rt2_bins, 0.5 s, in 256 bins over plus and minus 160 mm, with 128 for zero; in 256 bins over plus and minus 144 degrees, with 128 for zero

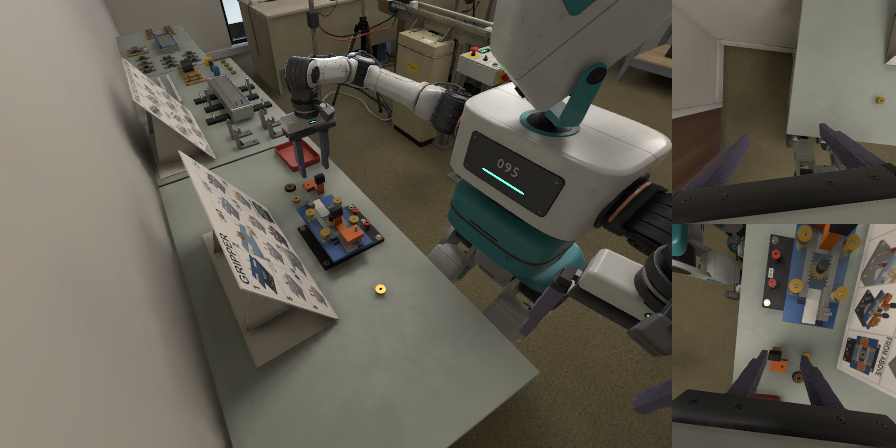R 383 -394 112, 0 1 -100, 100 -2 0, 60. L 346 293 207, 0 0 -100, 23 -97 0, 128. Base. Camera 684 266 651, -32 -60 -73, -85 52 -5

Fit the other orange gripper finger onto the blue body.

0 122 88 113 128 128 128 136 128 128 128 128 128 128 0 128 128 128
